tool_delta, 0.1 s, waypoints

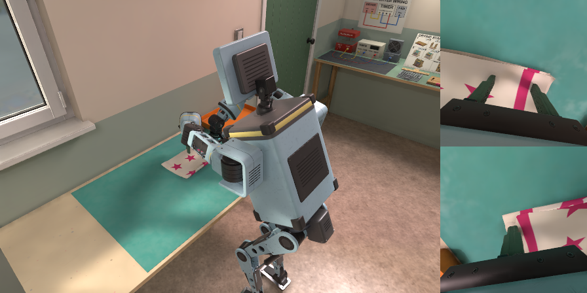R -49 1068 1439, -5 100 4, -68 0 -74, 0. L -179 1072 1481, -3 100 3, 68 0 73, 75. Base. Camera 1091, -1 58 81, 100 2 0

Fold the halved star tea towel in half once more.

R500500502500500500501 L500500502500500500499 B500501500
